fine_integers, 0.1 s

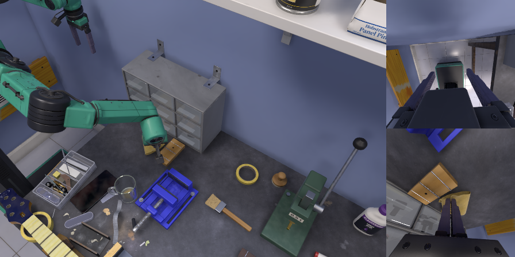R 297 -525 778, 29 29 -91, -71 71 0, 2. L 435 -44 934, 0 0 -100, 0 -100 0, 80. Camera -156 -1008 1704, 51 35 -79, 58 -81 1
29714,-52498,77823,-10479,25388,2254,177,43458,-4377,93439,-31396,4,31,8000

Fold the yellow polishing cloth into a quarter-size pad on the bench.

29471,-52478,77809,-10487,25399,2267,0,43462,-4390,93433,-31406,5,14,8000
